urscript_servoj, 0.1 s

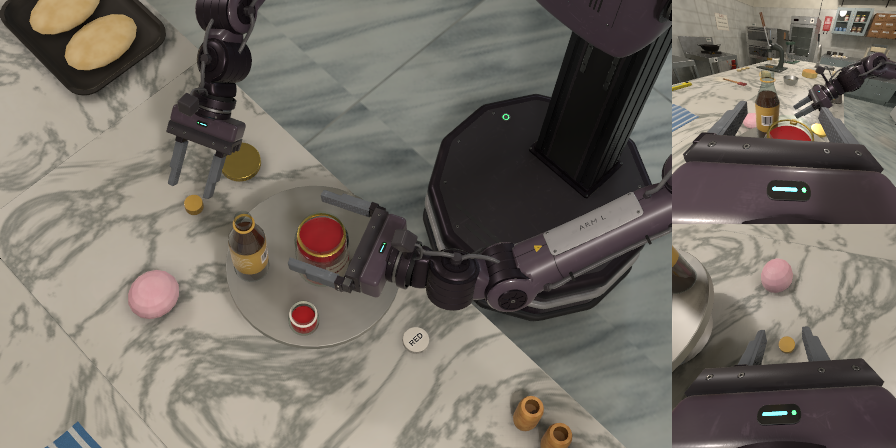R joints 61 40 -51 68 -49 -17 -112, 753 -231 71, 68 30 -67, 41 -91 0, 51. L joints 99 32 -126 68 31 29 -72, 715 22 224, 40 -91 -9, -92 -40 0, 104. Torso joints 685. Camera 1130 521 1579, -30 -32 -90, -73 69 -1
servoj([1.0672, 0.7003, -0.8834, 1.1837, -0.8466, -0.2943, -1.9576]) # right
rq_move(136) # right
servoj([1.7290, 0.5574, -2.1957, 1.1855, 0.5374, 0.5020, -1.2552]) # left
rq_move(14) # left
set_torso([0.685])

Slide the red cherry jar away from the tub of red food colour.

servoj([1.0683, 0.6978, -0.8846, 1.1786, -0.8448, -0.2930, -1.9597]) # right
servoj([1.7101, 0.5685, -2.2070, 1.2276, 0.5474, 0.4682, -1.2889]) # left
